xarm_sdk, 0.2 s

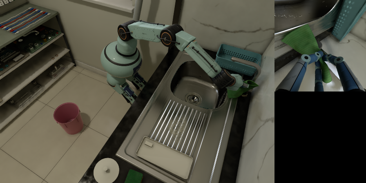R 737 -52 926, 47 67 -58, 33 47 82, 7, tips 0 1 146, -5 15 143, -18 2 142. Base. Camera 543 -958 1714, -31 56 -77, 88 47 -1
arm.set_servo_cartesian([737.1, -51.7, 925.9, 125.1, -0.1, 144.7])
arm.set_gripper_position(43)
arm.move_thumb(0.0, 0.8, 146.0)
arm.move_index(-5.2, 15.4, 142.8)
arm.move_middle(-17.6, 2.0, 141.6)
base.move(0.0, 0.0, 0.0)

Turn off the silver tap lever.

arm.set_servo_cartesian([737.3, -50.6, 925.8, 125.1, -0.1, 144.7])
arm.set_gripper_position(98)
arm.move_thumb(0.0, 22.7, 130.1)
arm.move_index(-20.1, -11.5, 123.9)
arm.move_middle(2.3, -1.9, 131.6)
